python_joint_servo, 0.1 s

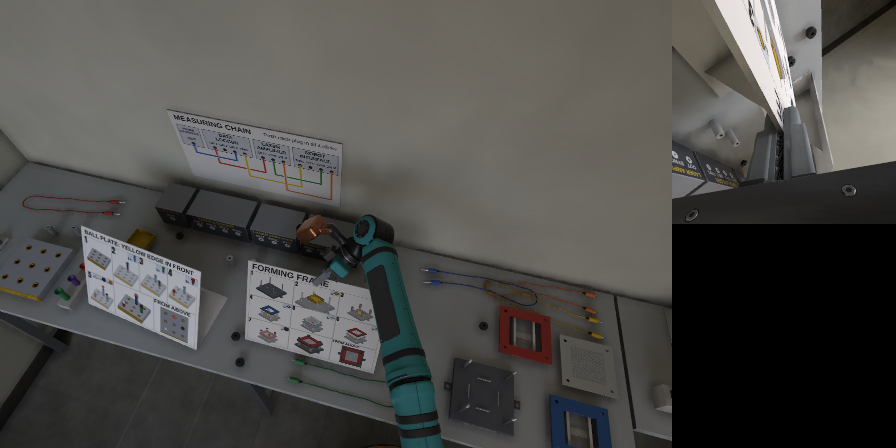R joints -6 4 87 43 97 -55, 643 217 257, -21 66 -72, -85 25 47, 3. Base. Camera 136 198 1268, 57 -3 -82, -4 -100 1
arm.servo_j([-0.112, 0.062, 1.517, 0.751, 1.697, -0.969])
arm.gripper.move(0.003)
base.move(0.000, 0.000, 0.000)

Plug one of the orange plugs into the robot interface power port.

arm.servo_j([-0.116, 0.058, 1.527, 0.739, 1.680, -0.983])
arm.gripper.move(0.000)
